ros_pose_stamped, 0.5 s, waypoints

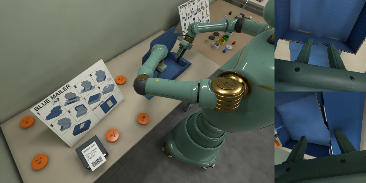R 470 -127 79, -2 52 -86, 3 -86 -52, 64. L 460 125 70, -1 0 -100, -100 -4 1, 36. Base. Camera 55 664 868, 41 -37 -83, -67 -74 1
right_pose: {position: {x: 0.4698, y: -0.1275, z: 0.0786}, orientation: {x: -0.963, y: -0.016, z: 0.004, w: 0.267}}
right_gripper: {position: 0.0642}
left_pose: {position: {x: 0.4601, y: 0.1253, z: 0.0700}, orientation: {x: 0.720, y: -0.694, z: -0.004, w: 0.003}}
left_gripper: {position: 0.0362}
base: {forward: 0.0000, left: 0.0000, turn_left: 0.000}

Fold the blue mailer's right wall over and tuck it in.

right_pose: {position: {x: 0.4725, y: -0.1145, z: 0.0607}, orientation: {x: -0.994, y: -0.012, z: -0.046, w: 0.103}}
right_gripper: {position: 0.0525}
left_pose: {position: {x: 0.4612, y: 0.1275, z: 0.0581}, orientation: {x: 0.721, y: -0.693, z: -0.002, w: 0.000}}
left_gripper: {position: 0.0363}
base: {forward: 0.0000, left: -0.0003, turn_left: 0.000}
